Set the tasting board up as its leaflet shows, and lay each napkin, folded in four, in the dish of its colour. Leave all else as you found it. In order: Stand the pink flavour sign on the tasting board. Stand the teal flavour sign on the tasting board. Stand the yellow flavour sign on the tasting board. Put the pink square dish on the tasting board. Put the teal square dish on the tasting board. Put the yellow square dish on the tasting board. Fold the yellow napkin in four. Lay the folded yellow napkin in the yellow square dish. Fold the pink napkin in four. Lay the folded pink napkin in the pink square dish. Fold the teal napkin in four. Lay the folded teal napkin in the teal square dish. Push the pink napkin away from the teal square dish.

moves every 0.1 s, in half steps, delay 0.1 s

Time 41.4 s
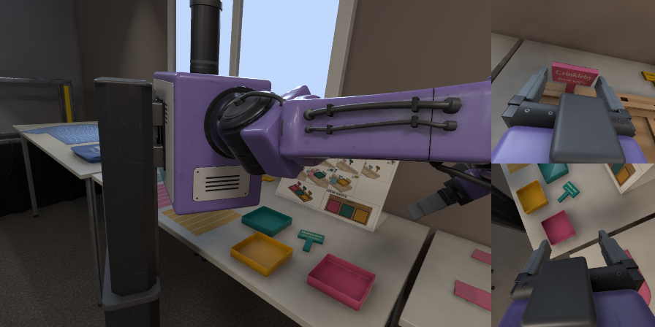C517 R598561380465577553583500555094e555505296 L444596604562534571575500434094e396553486

L479470441495498503500e454434457
L503464426490498508500e447394462
L541466422480498512500e456362485
L574474425475496516500e476340520
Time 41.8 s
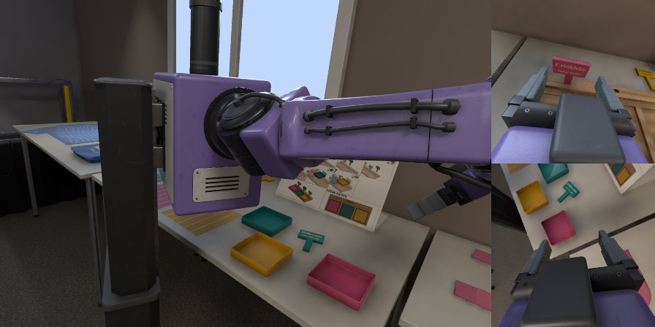C517 R598561380465577553583500555094e555506296 L440592595560537571576499435094e389543479

L598482430473496516500e503328551
L602490431471496516500
L600492430471496516500
L598494430469496517500
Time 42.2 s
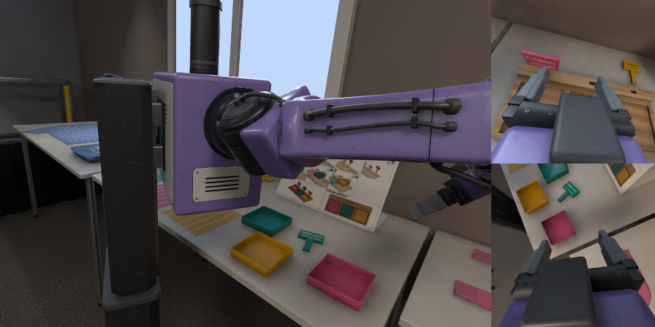C517 R598561380465577554583500555094e555505296 L454587583554553565578497438094e387514485

L597492428469496519500
L597494428469496519500
L596498424471496518500
L594500421471496518500
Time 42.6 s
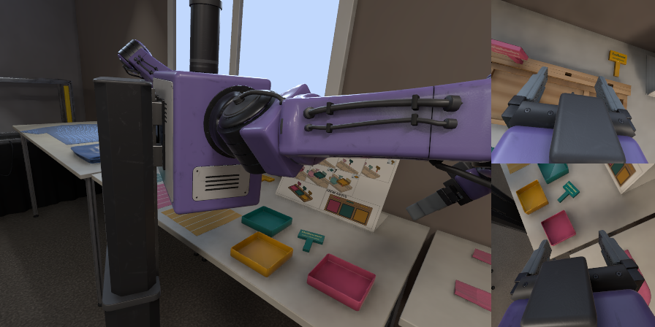C517 R598561380465577553583500555094e556505296 L470585570546569556580495441094e404487499

L591502417473496516500
L589504418475496516500
L590508415475496516500e639444507
L590508413475498516500e636454498
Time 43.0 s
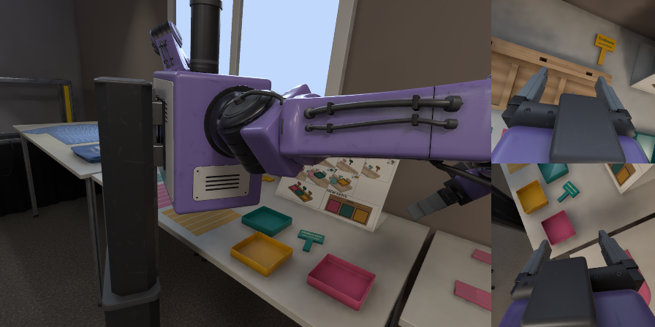C517 R598561380465577553583500555094e556505296 L486586557536582545583494444094e428470505

L588510412474498514500e619468493
L583506419478496513500e578486502
L565504439483496508500e466542540
L549504451485498507500e393592566
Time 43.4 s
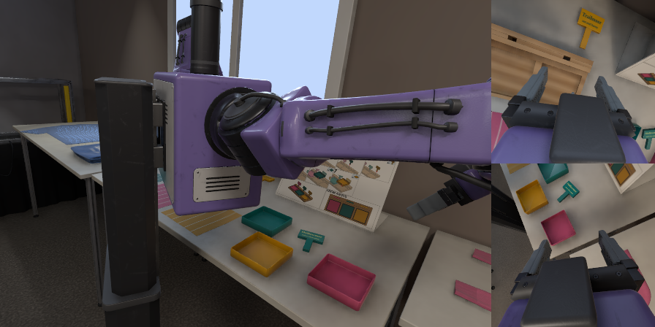C517 R598561380465577554583500555094e555506296 L501587542527590534585494447094e450464505

L536506460485500505500e376618571
L533506462487500507500e411622562
L536504468489500506500e439618552
L548504457488498509500e457648558
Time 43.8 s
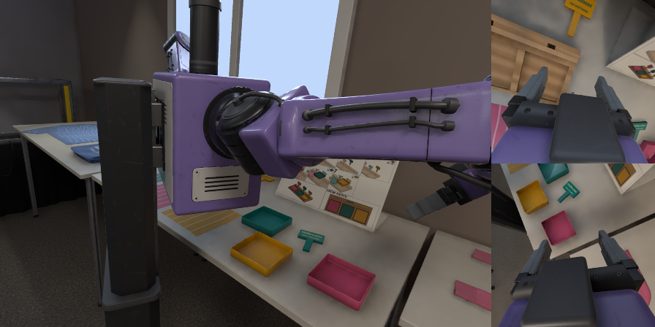C517 R598561380465577554583500555094e555506296 L507588535523593527586493449094e433480515

L565506441484498510500e483692563
L576510425478496513500e519726559
L584514417476496513500e563726544
L580514407477494515500e591686526
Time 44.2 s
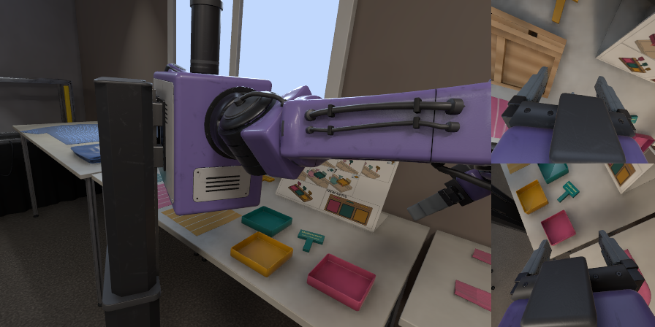C517 R598561380464577554583500555094e555505296 L516589526518596520586494450094e429510526

L576510398479496515500e605628512
L567510390481496514500e608578506
L558510387480496512500e603546503
L550514389482496510500e598536498
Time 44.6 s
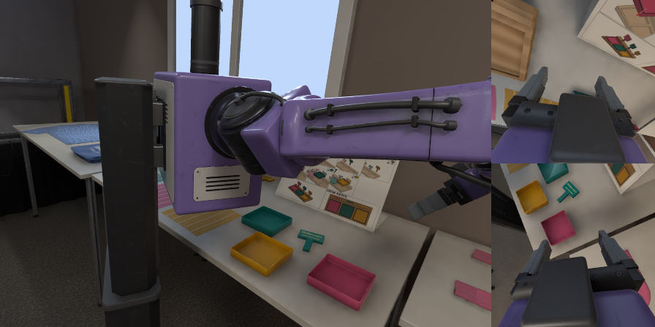C517 R598561380465577554583500555094e556505296 L531591508508600505588495454094e445536529

L547516392482498510500
L544518390482498510500
L546518388482498510500
L549518385482496510500e591548466
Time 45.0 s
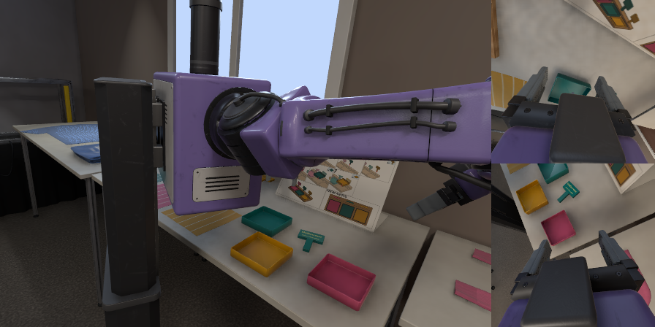C517 R598561380465577553583500555094e555506296 L538593491502600496589496456094e462543527

L551518385482496510500e591548458
L551516385482496510500e590548450
L549514385482498510500e584542445
L547512386480498510500
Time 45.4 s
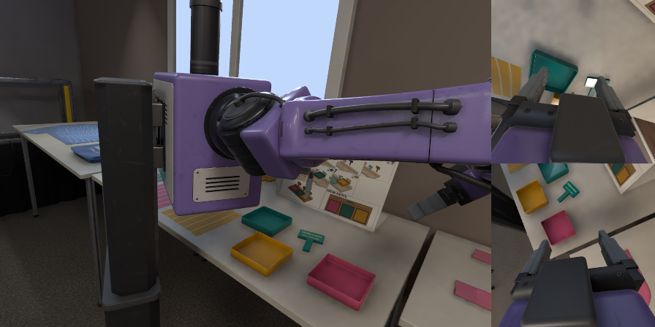C517 R598561380465577553583500555094e555506296 L547597469495599484591498458094e478550520

L547512386480496510500
L545522392481496508500
L541538403485496507500
L528554431489498504500e531540444
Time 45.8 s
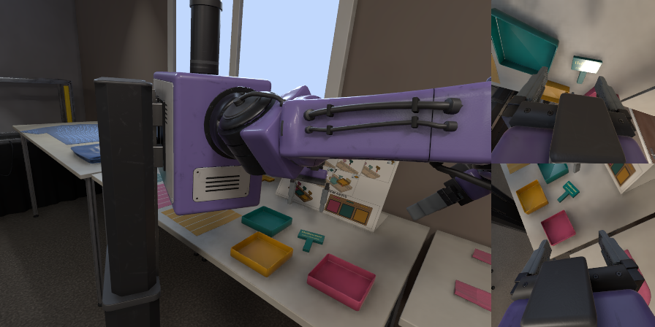C517 R598561380465577553583500555094e555505296 L555599450488596474592500460094e492556510

L516564460
L505562485
L502550498
L500532502
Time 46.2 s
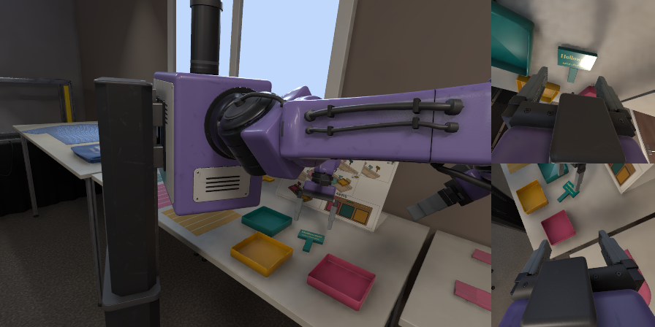C517 R598561380464577554583500555094e555505296 L559607440486594469592501460094e495562502

hold
hold
hold
hold
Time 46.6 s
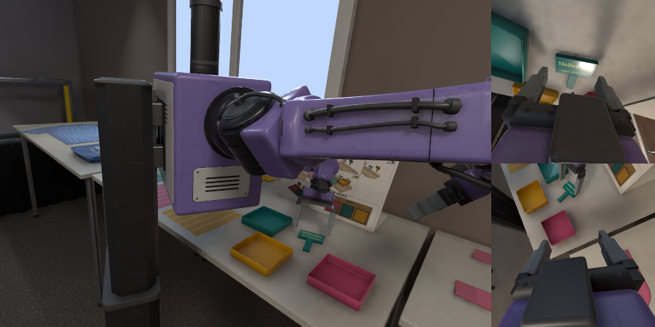C517 R598561380465577554583500555094e555505296 L559613440487594469592500461094e494564501

L500502500
L502504500
L504508499
L503510497
L503512497
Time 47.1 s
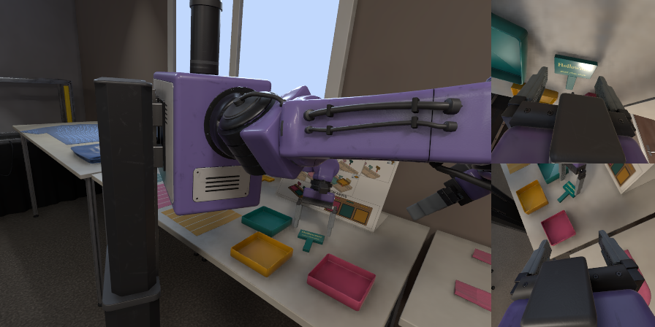C517 R598561380465577554583500555094e555505296 L559614440487594469592500461094e495564501

L503514497
L502516498
L500518500
L500516498
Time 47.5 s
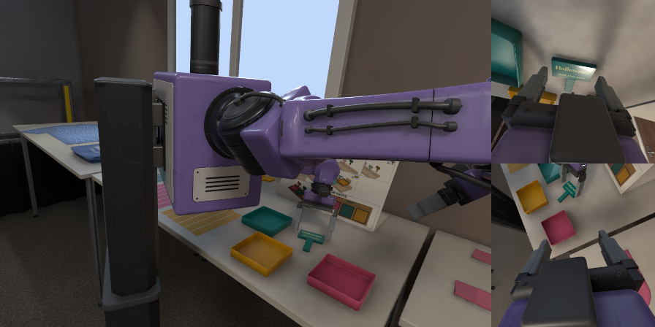C517 R598561380465577554583500555094e555505296 L560616440487594469592500461094e495564500

L500514500
L500510500
L500508502
hold
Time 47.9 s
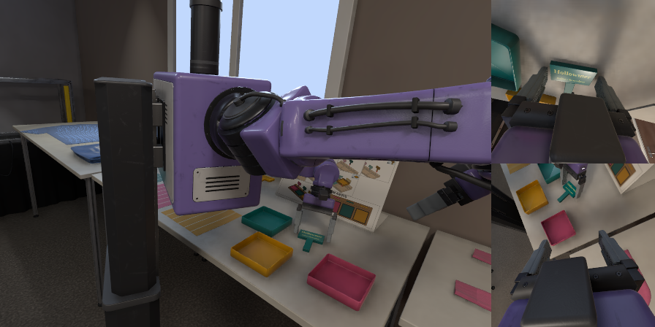C517 R598561380465577554583500555094e555505296 L560619439487594469592500461094e495565499

hold
hold
L500500500500500500460
L500500500500500500460
L500500500500500500460
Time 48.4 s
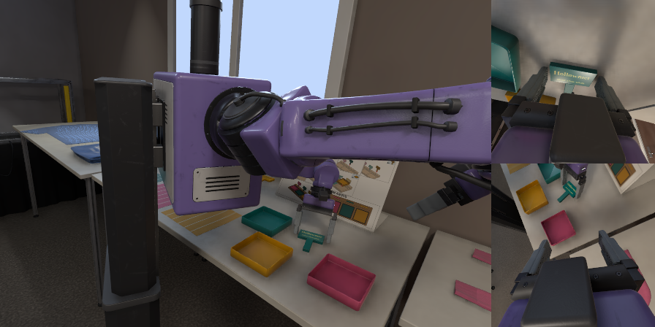C517 R598561380465577554583500555094e555505296 L560619440487594469592500461094e495565499

L500500500500500500490
L500500500500500500490
L500500500500500500490
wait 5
L498490500
L498478498
L498460498
L498446500e506486509
